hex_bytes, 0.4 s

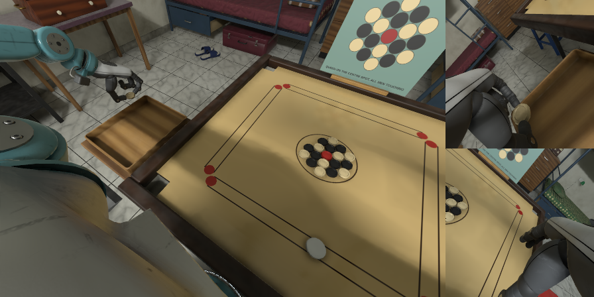R 398 273 51, 0 100 0, 67 0 74, 96, tips 15 -12 123, 21 106 124, 4 106 125. L -305 387 493, 0 100 0, -64 0 -77, 14, tips 17 -26 106, 17 -66 108, 6 -44 65. Camera 1144, 0 81 59, 100 0 0

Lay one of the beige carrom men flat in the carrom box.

7FF8008008008008000008008008008008008008008008006FD7D0A918017F288EE44800800800800800800800800800
